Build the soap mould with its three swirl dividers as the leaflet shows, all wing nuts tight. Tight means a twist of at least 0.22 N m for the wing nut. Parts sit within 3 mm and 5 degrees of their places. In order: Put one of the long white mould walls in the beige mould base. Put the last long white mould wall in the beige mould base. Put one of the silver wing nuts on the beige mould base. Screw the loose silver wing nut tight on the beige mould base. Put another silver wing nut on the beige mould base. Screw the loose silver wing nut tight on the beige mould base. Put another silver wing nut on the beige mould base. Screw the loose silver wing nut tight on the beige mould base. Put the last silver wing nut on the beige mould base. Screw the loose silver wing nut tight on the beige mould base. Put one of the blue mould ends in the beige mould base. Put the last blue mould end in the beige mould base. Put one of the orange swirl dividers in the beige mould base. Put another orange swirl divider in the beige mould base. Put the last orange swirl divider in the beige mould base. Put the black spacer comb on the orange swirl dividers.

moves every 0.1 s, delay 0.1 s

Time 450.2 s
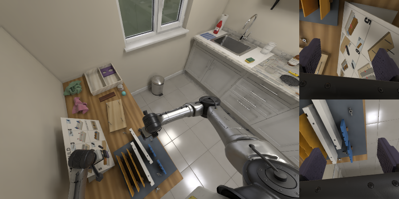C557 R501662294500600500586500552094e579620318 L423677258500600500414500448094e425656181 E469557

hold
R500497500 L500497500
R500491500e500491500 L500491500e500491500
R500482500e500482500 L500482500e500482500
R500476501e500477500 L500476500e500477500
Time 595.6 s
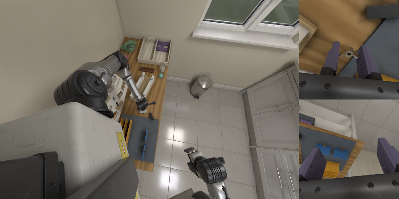C569 R557659223500600500534500406094e566617142 L486721311500600500517500401033e451622359 E570569

L487460524500479500500
L480473536500469500500
L475484546500461500500
L472493551500456500500
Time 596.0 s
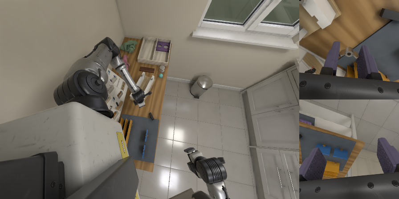C569 R557659223500600500534500406094e566617142 L479706322500600500550500413033e441607366 E570569

L472498552500455500500
L472500552500455500500
L472501551500456500500
L476507544500463500500
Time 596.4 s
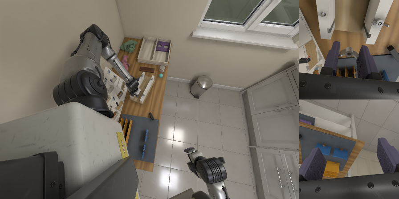C569 R557659223500600500534500406094e566617142 L467705344500600500593500462033e430593370 E570569

L482515533500472500500
L491518518501483500500
L496516507501493500500
L499510501
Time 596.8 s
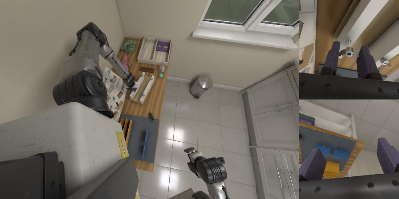C569 R557659223500600500534500406094e566617142 L461710356500600500600500496033e427591370 E570569

hold
hold
hold
L500501501
L500503501
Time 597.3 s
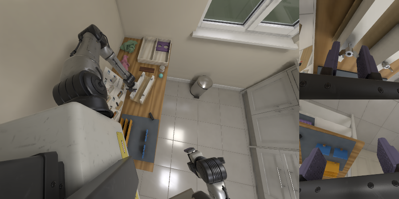C569 R557659223500600500534500406094e566617142 L461713356500600500600500497033e428593369 E570569

L500505501
L500505500
L500504500
L500504500
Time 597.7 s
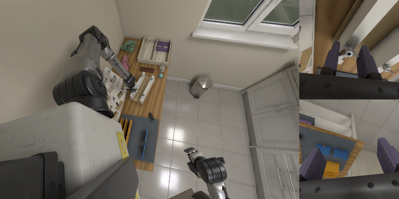C569 R557659223500600500534500406094e566617142 L461715356500600500600500497033e428594369 E570569

L500504500
L500503500500499500500
hold
hold
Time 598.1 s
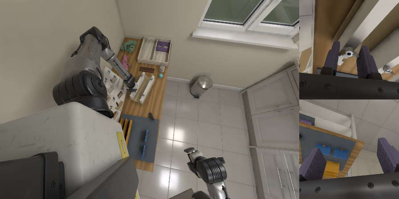C569 R557659223500600500534500406094e566617142 L461715356500600500600500498033e429595369 E570569

L500503500500510500500
L500503500500521500500
L501504500500534500500
L501504500500543500500
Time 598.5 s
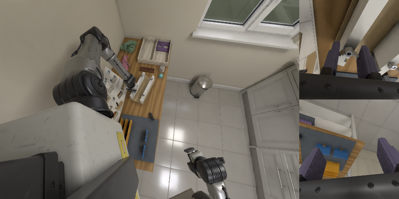C569 R557659223500600500534500406094e566617142 L461715356500600500599500484033e429595369 E570569

L501504500500547500500
L500504500500548500500
L500504500500548500500
L500504499500547500500
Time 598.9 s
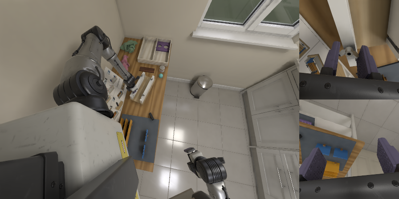C569 R557659223500600500534500406094e566617142 L461715356500600500562500422033e431595369 E570569

L500504499500539500500
L500504499500528500514
L500504500500516500509
hold
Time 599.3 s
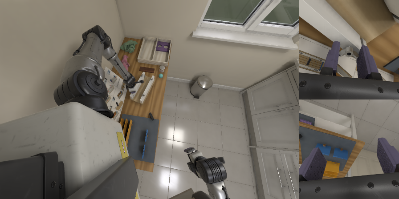C569 R557659223500600500534500406094e566617142 L461715356500600500520500402033e432594370 E570569

hold
hold
L500499500
L502499500500499500500
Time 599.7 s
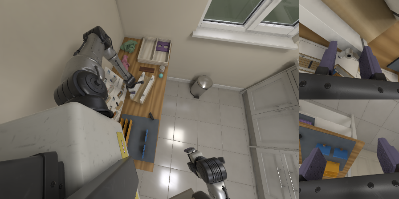C569 R557659223500600500534500406094e566617142 L461716356500600500515500401042e433595370 E570569

L513500503500496500500
L522501508500492500500
L517501511500490500500
L501501511500490500500
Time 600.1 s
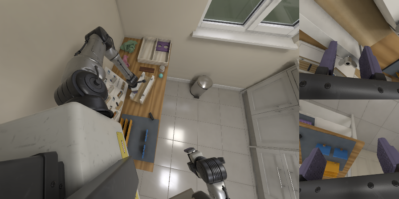C569 R557659223500600500534500406094e566617142 L466716358500600500521500402042e434596370 E570569

L484500503500490500500
L474500494500490500500
L470500488500490500500
L469500487500490500500
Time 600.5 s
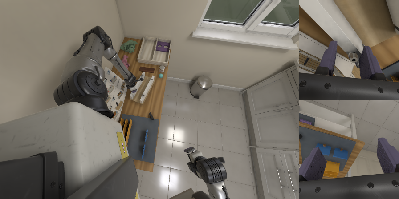C569 R557659223500600500534500406094e566617142 L462717359500600500535500406042e432595370 E570569

L476500496500490500500
L484500505500490500500
L489500512500490500500
L493500515500490501500
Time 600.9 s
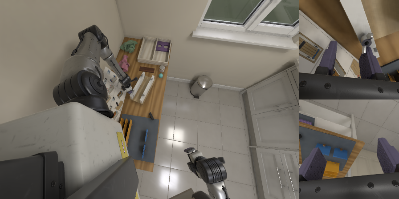C569 R557659223500600500534500406094e566617142 L452717357500600500549500413043e428593369 E570569

L504500518500490501500
L516500518500490500500
L522500518500490500500
L524499518501490500500
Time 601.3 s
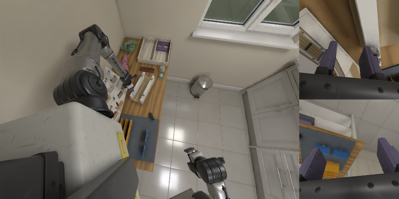C569 R557659223500600500534500406094e566617142 L454717364500600500562500422042e429593370 E570569

L519500508501490500500
L514501496500490500500
L512501489500490500500
L509500485500490499500
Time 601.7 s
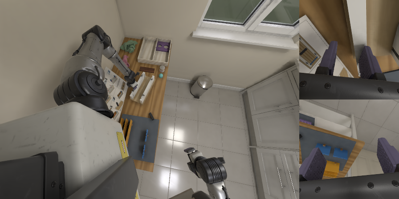C569 R557659223500600500534500406094e566617142 L460717367499600500572501431042e432594370 E570569

L499500478500490499500
L486501474500490500500
L481501472499490500500
L481501472499490500500
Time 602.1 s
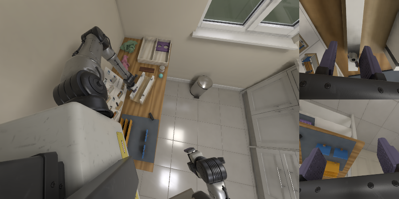C569 R557659223500600500534500406094e566617142 L459717357500600500582500443042e430595369 E570569

L482500484500490500500
L483500495500490500500
L484500503500490500500
L486500508500490501500
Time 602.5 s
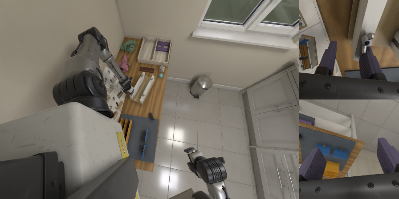C569 R557659223500600500534500406094e566617142 L452717352500600500590500456043e427595368 E570569

L493500517500490501500
L503500524500490500500
L509500528500490499500
L509499529501489500500
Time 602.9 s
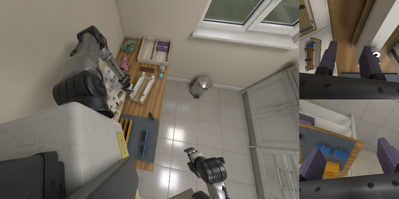C569 R557659223500600500534500406094e566617142 L450717359500600499595500470042e426593369 E570569

L512499518500490500500
L514500505500490500500
L516501497500490500500
L516500491500490500500
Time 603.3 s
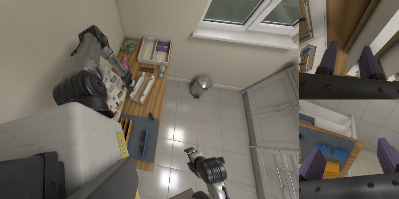C569 R557659223500600500534500406094e566617142 L455717364500600500599500485042e428593369 E570569

L512500481500490499500
L504501471500490499500
L500501466500490500500
L500501466500490500500
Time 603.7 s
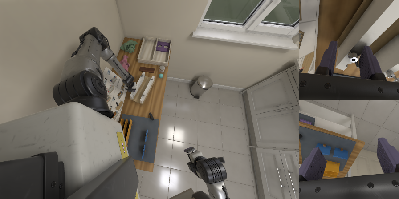C569 R557659223500600500534500406094e566617142 L458717356500600500600500499042e428595368 E570569

L495500477500490500500
L489500486500490500500e498499500
L485500493500490500500
L484500499499490500500
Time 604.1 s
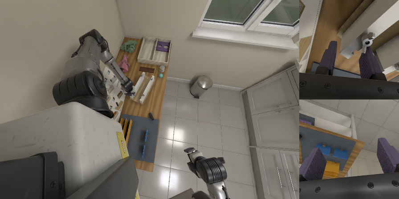C569 R557659223500600500534500406094e566617142 L456717348500600500599500512043e427597368 E570569

L485500511499490501500
L489500522500490500500
L491500528501489500500
L491500529501489501500
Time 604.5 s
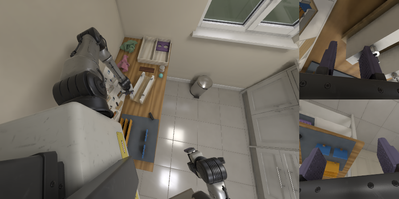C569 R557659223500600500534500406094e566617142 L451717351500600499596500527042e426595368 E570569

L500500521500490500500
L509500512500490500500
L514500507500490500500
L517499502500490500500
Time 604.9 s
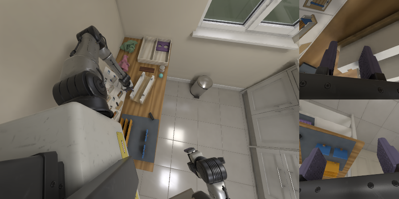C569 R557659223500600500534500406094e566617142 L451717360500600500590501543042e426594368 E570569

L520499491500490500500
L519500480500490500500
L512501482500494499500
L506501491
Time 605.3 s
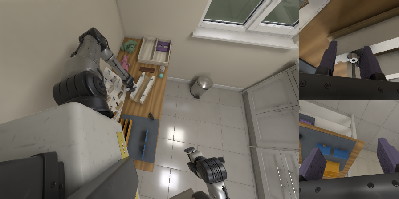C569 R557659223500600500534500406094e566617142 L457717357499600500584501554042e427596368 E570569

hold
hold
L508500489500496500500
L514500479500492500500
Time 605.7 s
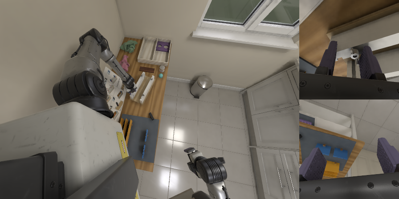C569 R557659223500600500534500406094e566617142 L459717354500600500583500556042e427597368 E570569

L509500476500490500500
L498500482500490500500
L490500487500490500500
L487501491500490500500
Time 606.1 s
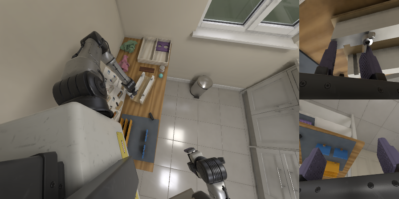C569 R557659223500600500534500406094e566617142 L461717346500600500574500567043e427600367 E570569

L482501501499490500500
L479500512499490500500
L477499519500490501500
L477500519501490501500
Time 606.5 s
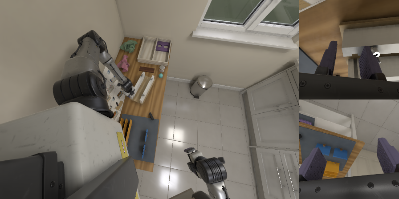C569 R557659223500600500534500406094e566617142 L454717347500600499563500577042e425598367 E570569

L489500517500490500500
L501500515500489500500
L509500514500489500500
L514500511501490500500
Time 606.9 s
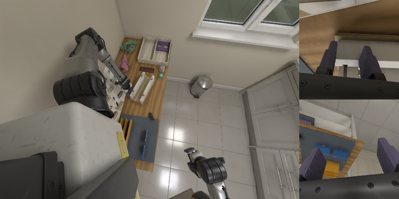C569 R557659223500600500534500406094e566617142 L451717354500600499551501586042e423595367 E570569

L522500503501490500500
L528500493500490500500
L532500487500490499500
L532500487500490499500
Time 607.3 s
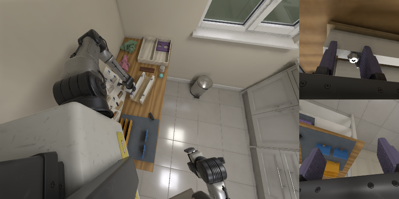C569 R557659223500600500534500406094e566617142 L458717355499600500539500592042e425597367 E570569

L520500486500490500500
L509500485500490500500
L500500483500490500500
L494500484500490500500
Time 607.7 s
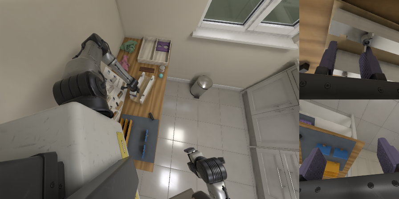C569 R557659223500600500534500406094e566617142 L467717348500600500523500597043e427602366 E570569

L485501490499490500500
L476501499499490500500
L471500503500490500500
L470500503500490501500
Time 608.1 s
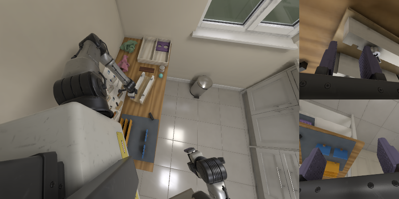C569 R557659223500600500534500406094e566617142 L462717345501600500511500599042e424601365 E570569

L480500507500490500500
L492500513500490500500
L499500516500490500500
L505500517500490500500
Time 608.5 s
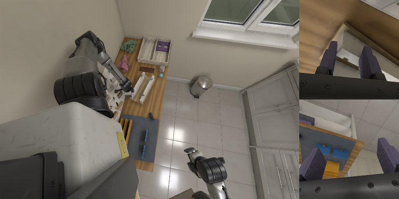C569 R557659223500600500534500406094e566617142 L454718348500600500496500600042e422598366 E570569

L515500515501490500500
L525500511501490500500
L520500509500490500500
L509499511500491500500
